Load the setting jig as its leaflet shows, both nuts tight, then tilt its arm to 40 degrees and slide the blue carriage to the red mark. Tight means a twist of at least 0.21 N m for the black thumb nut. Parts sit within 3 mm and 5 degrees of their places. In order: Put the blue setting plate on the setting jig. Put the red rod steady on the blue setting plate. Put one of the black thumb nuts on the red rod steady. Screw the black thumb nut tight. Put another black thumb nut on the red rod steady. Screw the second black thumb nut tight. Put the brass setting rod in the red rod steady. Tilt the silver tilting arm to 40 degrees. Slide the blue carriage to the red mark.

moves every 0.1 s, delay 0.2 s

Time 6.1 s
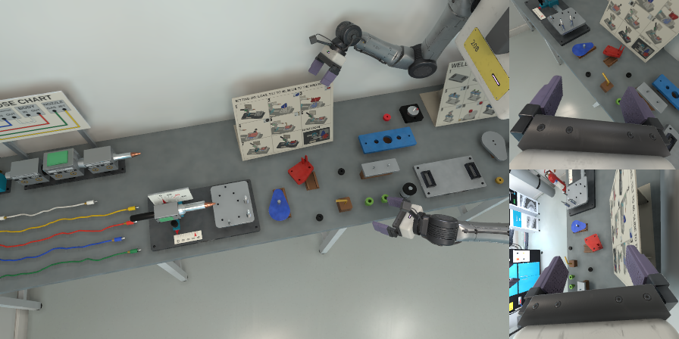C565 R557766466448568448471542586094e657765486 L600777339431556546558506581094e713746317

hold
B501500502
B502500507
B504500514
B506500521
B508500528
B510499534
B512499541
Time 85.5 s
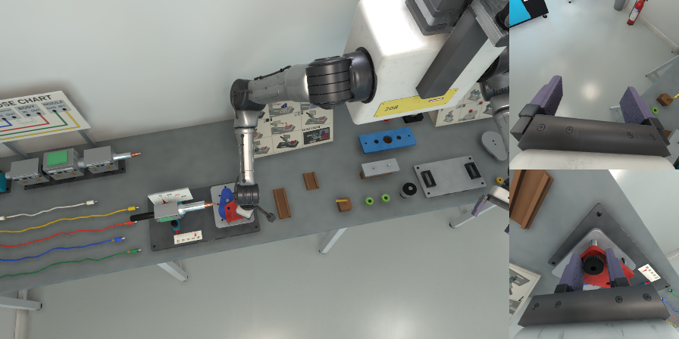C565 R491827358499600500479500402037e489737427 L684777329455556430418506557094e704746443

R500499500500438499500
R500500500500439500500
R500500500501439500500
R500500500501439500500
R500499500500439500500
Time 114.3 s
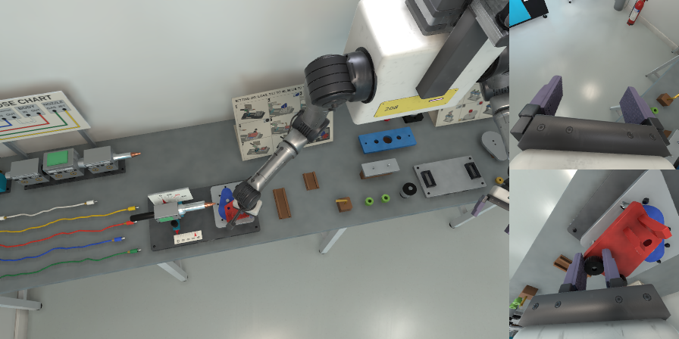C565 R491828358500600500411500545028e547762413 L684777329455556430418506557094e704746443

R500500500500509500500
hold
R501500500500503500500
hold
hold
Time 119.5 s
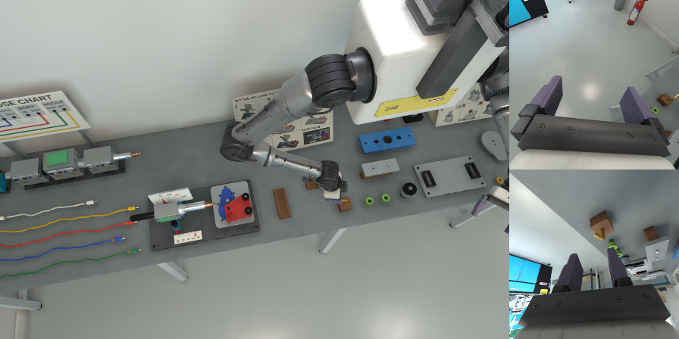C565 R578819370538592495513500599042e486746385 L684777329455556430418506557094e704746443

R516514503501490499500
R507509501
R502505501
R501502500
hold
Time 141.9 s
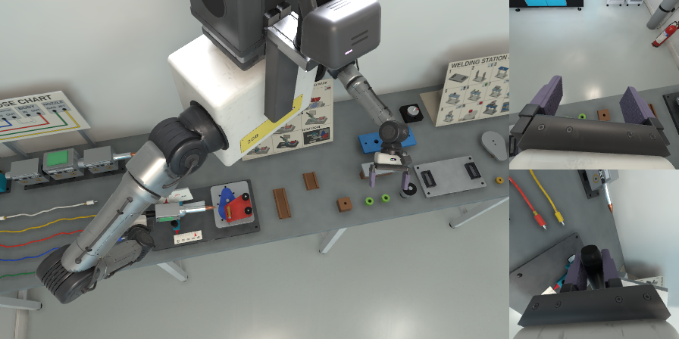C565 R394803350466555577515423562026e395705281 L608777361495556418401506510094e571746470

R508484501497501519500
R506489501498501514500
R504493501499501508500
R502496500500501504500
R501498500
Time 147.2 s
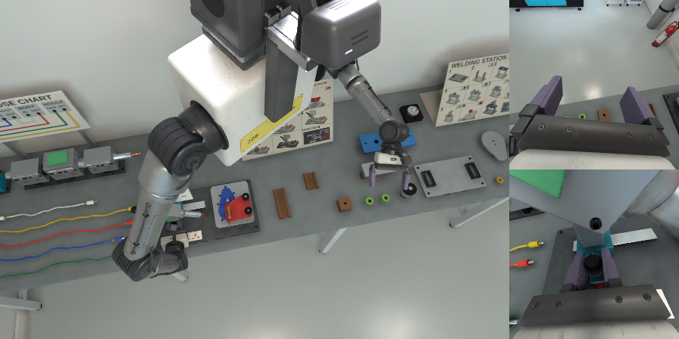C565 R418841352483534592598500519026e419745298 L608777361495556418401505510094e571746470

R524500504
R526500505
R526500505
R526500505
R524500504
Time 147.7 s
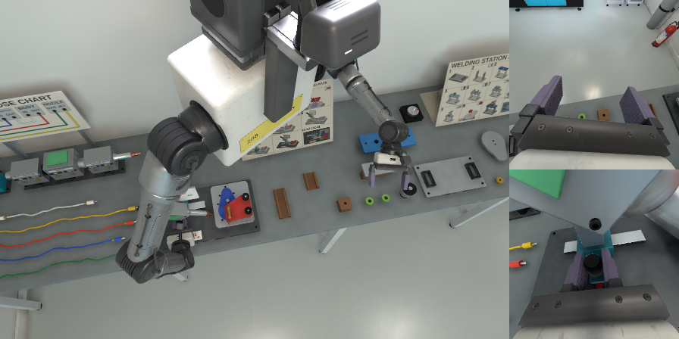C565 R425841354482535592598500519026e422746297 L608777361495556418401505510094e571746470

R521500504
R517500503
R514500502
R510500502
R507500501
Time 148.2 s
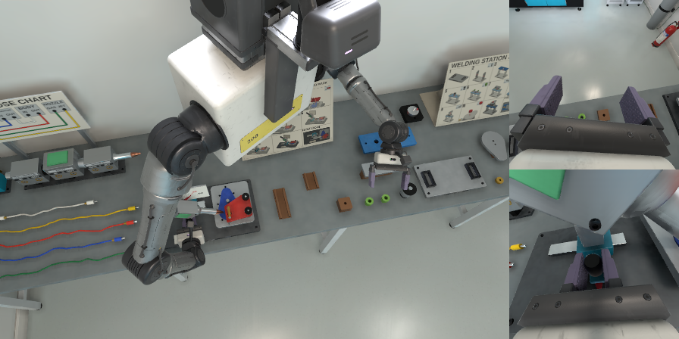C565 R434841355482535592598500519026e426747297 L608777361495556418401505510094e571746470

R505500501
hold
hold
R504500501501501500521
hold
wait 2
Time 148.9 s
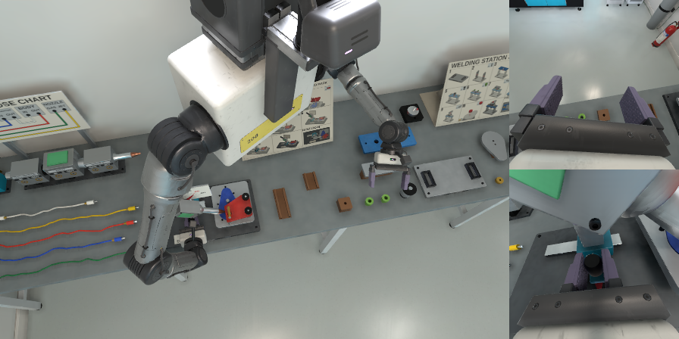C565 R435841356482534592598500519026e426747297 L608777361495556418401505510094e571746470

R500500500
R500500500500500500500
R501499498
R501497494
R502493484
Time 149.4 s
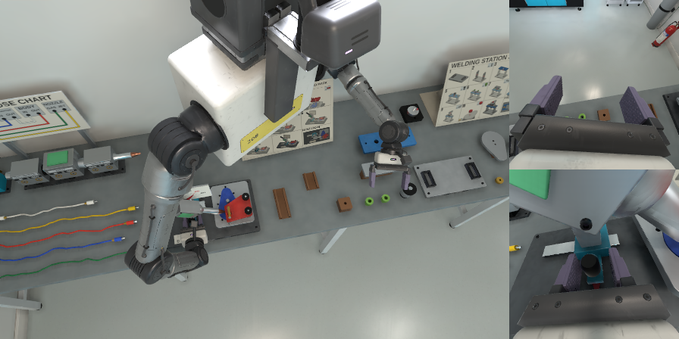C565 R436841356483534592598500518047e426747297 L609777361495556418401506510094e571746470

R505487472e499487480
R507479461e497480473
R508473456e494475471
R507469457
R507466460
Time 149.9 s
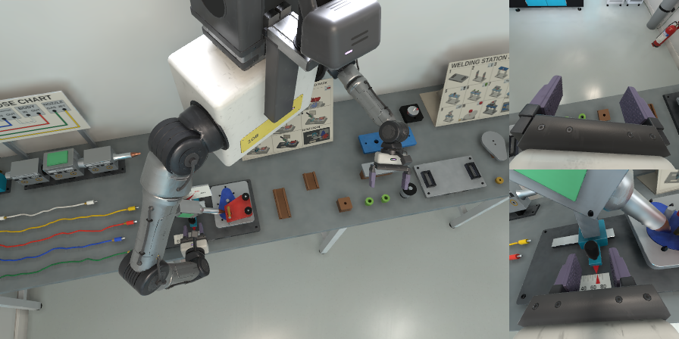C565 R438834343483534592598500518047e425742289 L609777361495556418401506510094e571746470

R506468468
R505476477
R503486488
R501494496
hold
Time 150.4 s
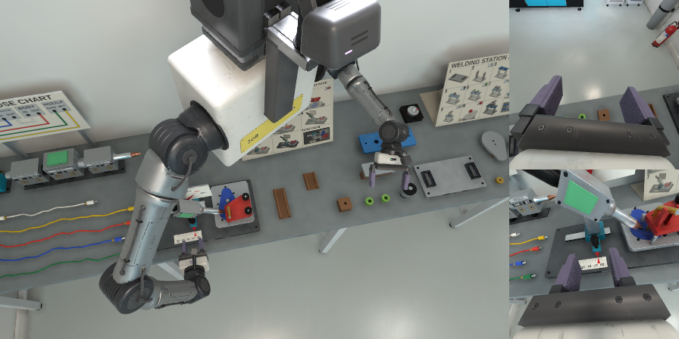C565 R442820326483534592598500518047e420728278 L608777361495556418401506510094e571746470

hold
R500500500
hold
hold
hold
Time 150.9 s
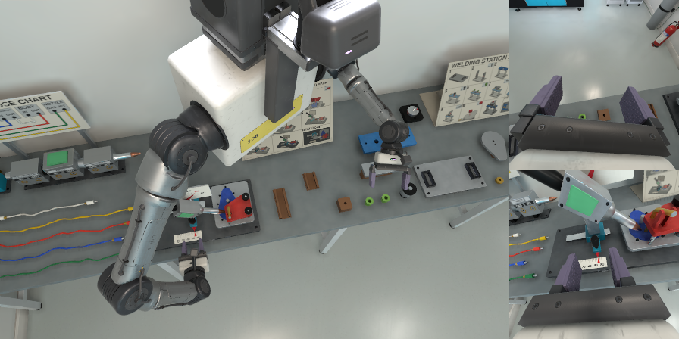C565 R442819326483534592598500518047e420727277 L609777361495556418401506510094e571746470

hold
hold
hold
hold
hold
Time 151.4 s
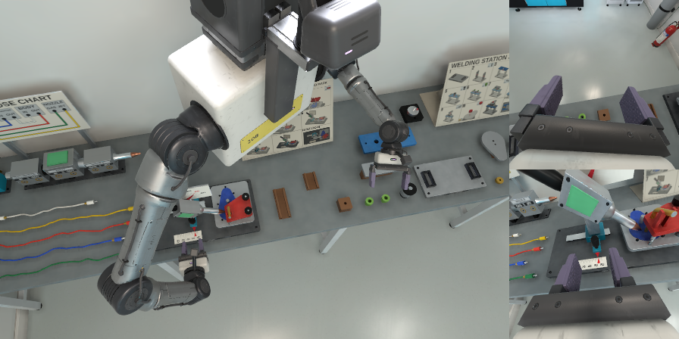C565 R442819326483534592598500518047e420727277 L609777361495556418401506510094e571746470

done
